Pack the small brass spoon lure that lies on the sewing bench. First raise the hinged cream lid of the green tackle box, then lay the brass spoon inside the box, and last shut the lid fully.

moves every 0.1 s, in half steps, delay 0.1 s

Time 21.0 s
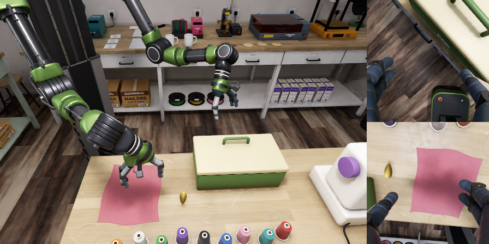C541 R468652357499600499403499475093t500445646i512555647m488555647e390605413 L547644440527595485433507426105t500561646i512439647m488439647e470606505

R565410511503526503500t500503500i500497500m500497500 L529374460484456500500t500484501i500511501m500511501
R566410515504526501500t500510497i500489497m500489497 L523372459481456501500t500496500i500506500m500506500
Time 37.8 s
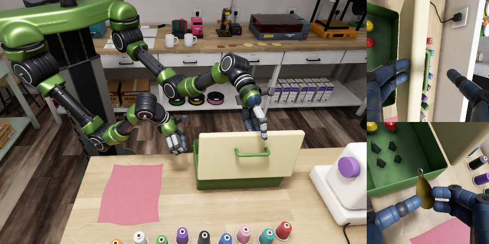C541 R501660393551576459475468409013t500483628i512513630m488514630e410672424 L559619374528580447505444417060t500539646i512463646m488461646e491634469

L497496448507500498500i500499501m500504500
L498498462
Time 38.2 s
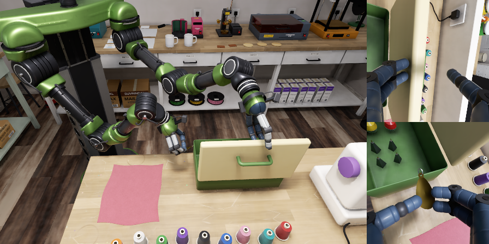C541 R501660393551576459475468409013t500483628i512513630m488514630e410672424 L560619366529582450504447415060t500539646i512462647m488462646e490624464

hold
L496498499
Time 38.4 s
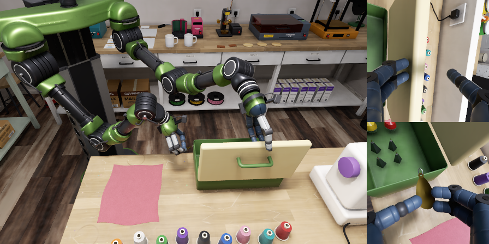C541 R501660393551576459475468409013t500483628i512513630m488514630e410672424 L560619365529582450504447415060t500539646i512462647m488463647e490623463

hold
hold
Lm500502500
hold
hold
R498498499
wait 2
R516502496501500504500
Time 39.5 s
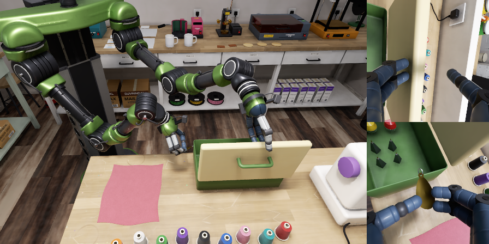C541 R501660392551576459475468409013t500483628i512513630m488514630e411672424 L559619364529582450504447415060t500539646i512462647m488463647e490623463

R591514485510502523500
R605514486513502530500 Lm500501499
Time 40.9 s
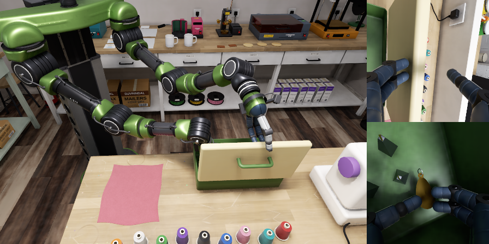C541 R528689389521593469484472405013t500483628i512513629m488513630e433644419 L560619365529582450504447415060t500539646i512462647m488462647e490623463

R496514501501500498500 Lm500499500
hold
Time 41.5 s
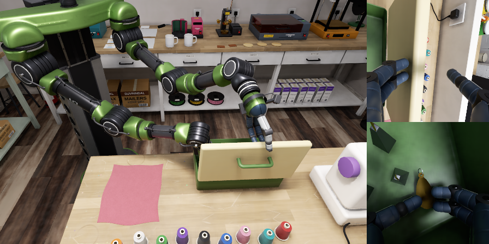C541 R528692389521593469484473405013t500483629i512513630m488514630e432645419 L560619364529582450504447415060t500539646i512462647m488462647e490623463

Rt500496500i500504500m500504500
Rt500495500i500505500m500505500
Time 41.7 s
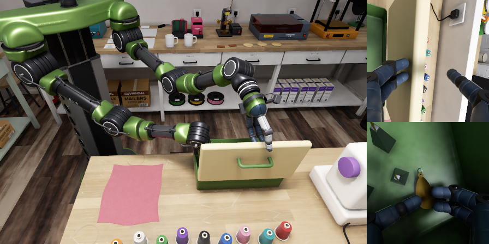C541 R528692389521593469484473405014t500482629i512514630m488514630e432645419 L560619364529582450504447415060t500539646i512462647m488462647e490623463

Rt500492500i500510500m500510500
hold
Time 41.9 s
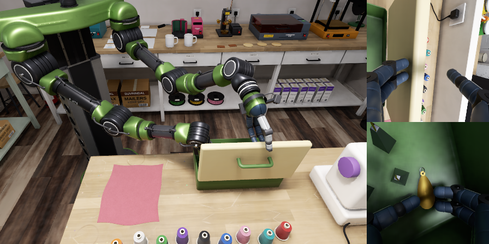C541 R528692390521593469484473405020t500480629i512517630m488517630e432645419 L560619364529582450504447415060t500539646i512462647m488462647e490623463

hold
hold
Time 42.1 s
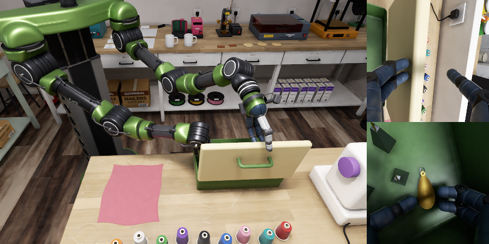C541 R528692390521593469484473405030t500475629i512523630m488523630e432645419 L560619364529582450504447415060t500539646i512462647m488462647e490623463

Rt500498501
Rt500498501
hold
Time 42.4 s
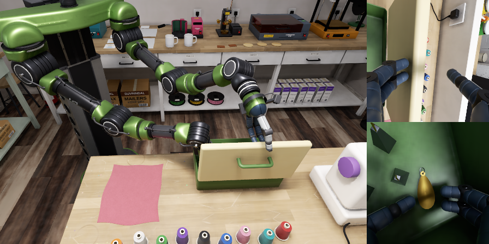C541 R528692390521593470484473405034t500474629i512525630m488526630e432645419 L560619364529582450504447415060t500539646i512462647m488462647e490623463

R496494501t500498501
R498486501
R498470501t500498501
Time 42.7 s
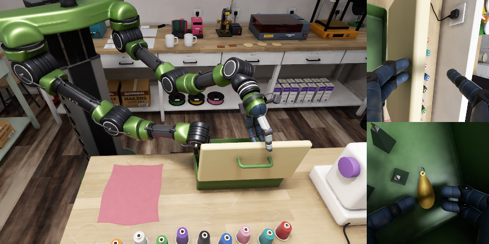C541 R528692390521593470484473405035t500473629i512525630m488526630e432645419 L560619364529582450504447415060t500539646i512462647m488462647e490623463

R498452499t500499500
R498430501t500501500
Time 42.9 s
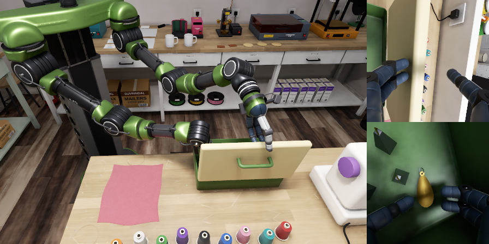C541 R528690390521593470484473405036t500472630i512525630m488526630e432645419 L560619364529582450504447415060t500539646i512462647m488462647e490623463

R496416501
R494402500499500496500
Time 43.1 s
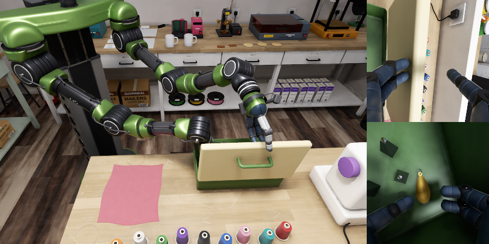C541 R528684389521593469484473405036t500472630i512525630m488526630e433644419 L560619364529582450504447415060t500539646i512462647m488462647e490623463

R489400501498500493500 L496500501
R480408499495500486500 L496506501502498501500
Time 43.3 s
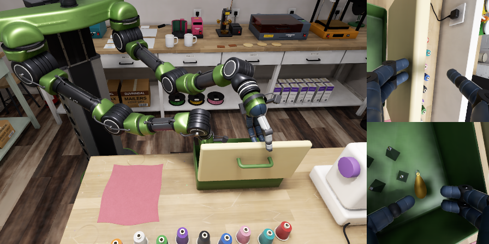C541 R528676390522592469483472405035t500473630i512525630m488526630e433642419 L560619364529582450504447415060t500539646i512462647m488462647e490623463

R463424499493500480500 L496516499504498501500
R438448500491498473500 L496532499508498500500
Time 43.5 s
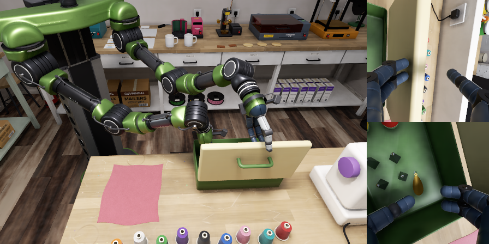C541 R527668389526591468482472406035t500473630i512525630m488526630e433642419 L560620364529582451505447415060t500539646i512462647m488462647e490623463

R412466504488498468500 L494544498510500501500
R392476511486498465500 L495550505510500501500m500501500
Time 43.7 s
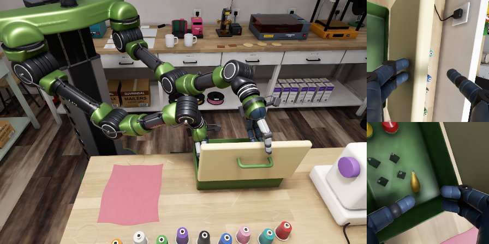C541 R522664389534588466480471406035t500473630i512525630m488526630e430648419 L560622364529583453505449414060t500539646i512462647m488461647e489623463

R384480517486498467500 L493546511508500502500
R396482518488500474500 L495534517
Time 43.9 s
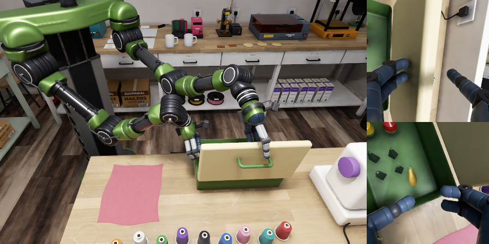C541 R513662390543582462478469407035t500473630i512525630m488526630e423659421 L559627364528585455505452412060t500539646i512462647m488461647e489624463

R417486517491500481500 L495522517
R449492512 L496514514
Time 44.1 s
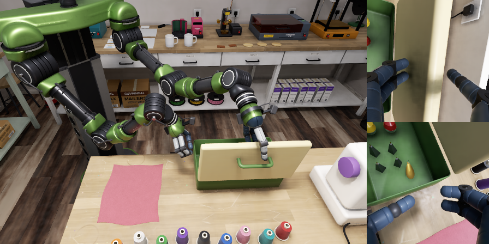C541 R505660392549577460476468408035t500473630i512525630m488526630e415668422 L559630366528585456506453412060t500539646i512462647m488462647e489626463

R476496506497500495500 L498506508
hold
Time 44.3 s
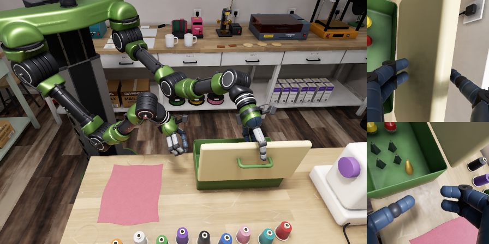C541 R501660393551575459475467409035t500473630i512525630m488526630e411672424 L559631367528585456506453412060t500539646i512462647m488462647e488628464

hold
hold
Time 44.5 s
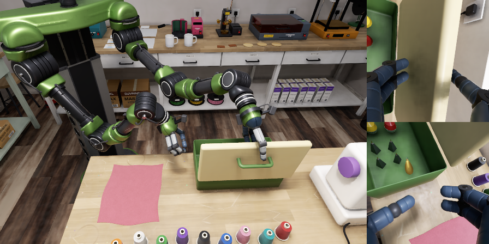C541 R501660392551575458475467409035t500473630i512525630m488526630e410672424 L559631367528585456506453412060t500539646i512462647m488462647e489629464

hold
R496496493t500496499i500505500m500504500 L495496513501500498500
R496492482499500498500i500504500 L495494526
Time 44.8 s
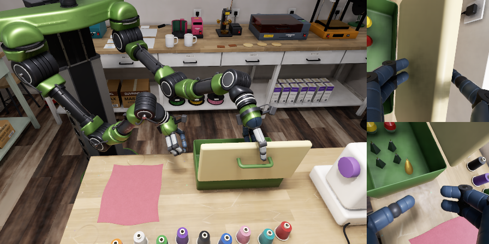C541 R501660392551575458475467409035t500473630i512525630m488526630e410672424 L559631367528586456506453412060t500539646i512462647m488462647e489629464

R495488465499500496500t500488508i500512508m500512508 L496490548
R491484454498500493500t500496502i500504500m500504500 L494486569502502499500
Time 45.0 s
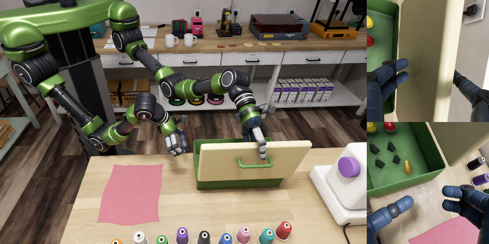C541 R500659391552575458475467409040t500470629i512528630m488528631e410672423 L559631368529585457506453412060t500539646i512462647m488462647e488630465

R489480447498500493500t500491510i500510510m500510510 L493488589
R489478446498500491500i500505506m500505506 L492492601504500501500
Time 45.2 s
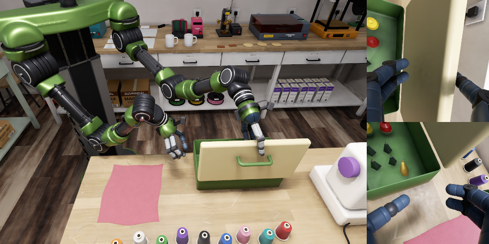C541 R500658388553574458474467409053t500464634i512534635m488534635e410672422 L559630373529585457505454412061t500540646i512462647m488462647e489634466

R488478445498500491500t500490510i500512511m500512511 L490500609504500501500
R488480445498500491500t500497504i500503504m500503504 L492510610506500502500
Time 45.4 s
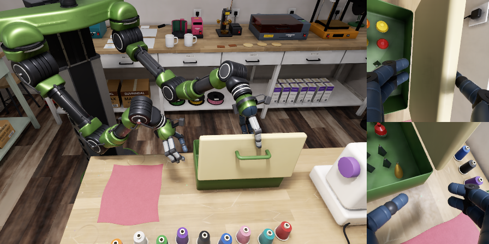C541 R499657383554572458474467409061t500460639i512539640m488539640e410671419 L558630381529586457505454411061t500540646i512462647m488462647e489639470

R485480446496500493500t500491505i500509505m500509505 L491522607
R483478446496500493500t500497502i500502502m500502502 L492532603506500502500t500498499
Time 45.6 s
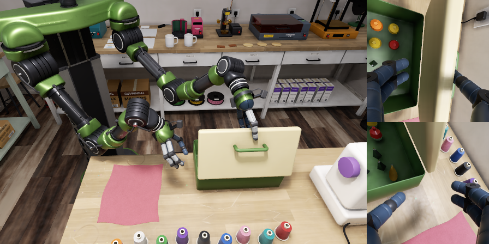C541 R498655379556571457473467410071t500456643i512544644m488544644e409670417 L558630390529586458505455411061t500540646i512462647m488462647e490644474

R483478446496500493500t500490502i500510502m500510502 L493542599506500502500
R483478448496500493500t500499500i500500501m500500501 L492550595506500502500
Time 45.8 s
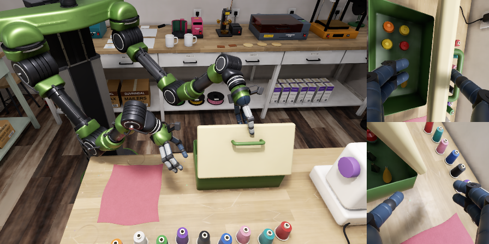C541 R497654374558569456472467410079t500452645i512548646m488548646e408670414 L557633398529587459505456410061t500540646i512462647m488462647e490649478

R485482455496500493500t500492500i500507500m500508500 L493562589506500502500t500498500
R486484465t500486500i500513500m500514500 L493570581t500498500
